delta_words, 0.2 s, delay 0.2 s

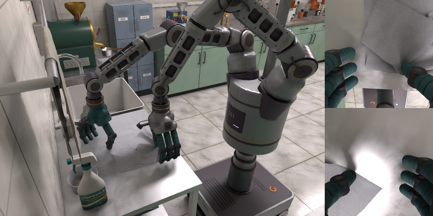R -343 799 983, -6 100 3, -87 -7 50, 101, tips 0 -67 232, 37 62 234, 0 62 234, -37 62 234. L -4 795 903, 3 100 -6, -42 6 90, 100, tips 0 65 232, 37 -63 234, 0 -63 234, -37 -63 234. Camera 1695, 0 52 86, 100 0 0

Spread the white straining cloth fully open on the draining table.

R right 6 up 34 away 3 tipleft 1 close 21t500512499i500488500m500488500r500488500 L left 18 up 32 near 7 tipaway 0 close 21t500488500i500512500m500512500r500512500
